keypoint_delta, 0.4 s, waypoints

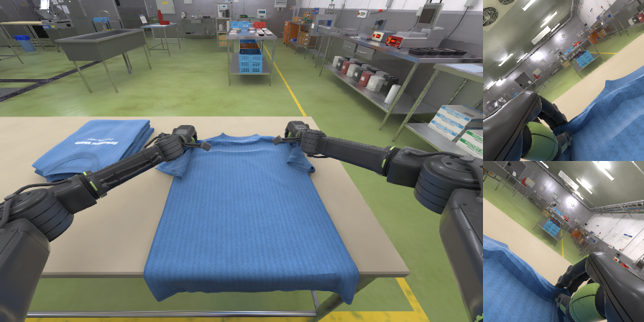R 197 424 642, 0 86 51, 0 -51 86, 0, tips 16 46 121, 23 59 126, 4 57 125, -13 52 122, -28 54 110. L -193 425 612, 0 86 50, 0 50 -86, 0, tips 17 -46 121, 19 -62 126, 5 -57 125, -12 -53 122, -28 -56 109. Base. Head 0 40. Camera 1252, 0 65 76, 100 0 0

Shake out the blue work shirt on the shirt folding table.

R500500500500502496500497504t502523488i497481492m500493497r500500500l500500500 L500499500t502478489i500519492m500506497r500499500
